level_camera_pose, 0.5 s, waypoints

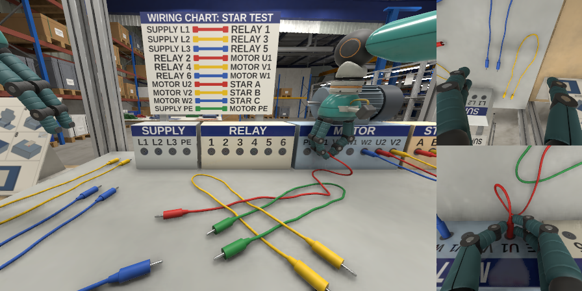R 292 122 396, 1 99 11, -100 1 -3, 5, tips 0 -10 145, 12 11 146, -12 13 146. L -309 24 229, 0 98 20, -100 1 -1, 126, tips 0 75 145, 12 -74 147, -12 -74 147. Base. Head 0 15. Camera 184, 0 26 97, 100 0 0
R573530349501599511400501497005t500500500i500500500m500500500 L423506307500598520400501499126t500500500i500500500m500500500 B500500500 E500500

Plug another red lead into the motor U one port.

R573531349501599512400501497021t500490501i500507501m500506501
